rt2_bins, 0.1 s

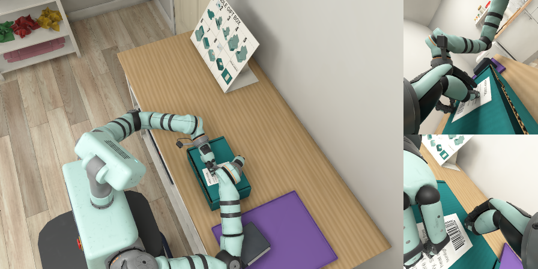R 554 36 936, 1 21 -98, 91 41 10, 0, tips 13 40 101, 17 47 104, 4 42 102. L 464 50 940, 6 -53 -85, -9 84 -53, 7, tips 13 -29 105, 18 -49 105, 4 -49 105. Base. Camera 161 -500 2202, 23 49 -84, 91 -41 1

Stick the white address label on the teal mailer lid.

0 129 128 128 128 128 128 255 128 128 128 128 128 128 128 128 128 127 128 127 128 128 128 205 127 128 128 128 128 128 128 128 128 128 128 128
